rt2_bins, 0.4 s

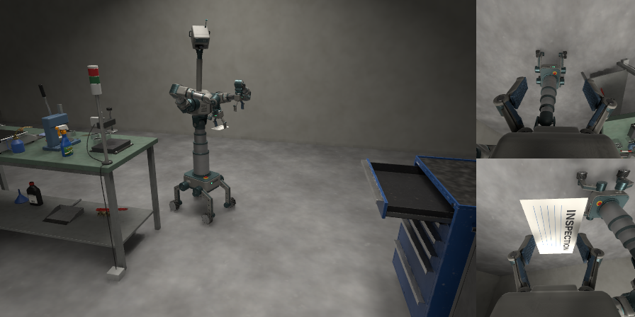R 511 -339 162, 0 30 -96, -100 0 0, 75. L 485 -52 236, 0 0 -100, 0 -100 0, 96. Base. Camera 1932 -2195 776, -52 78 -35, 83 56 1

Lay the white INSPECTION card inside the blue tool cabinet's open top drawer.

0 128 128 128 128 128 128 66 128 128 128 128 128 128 0 207 104 135
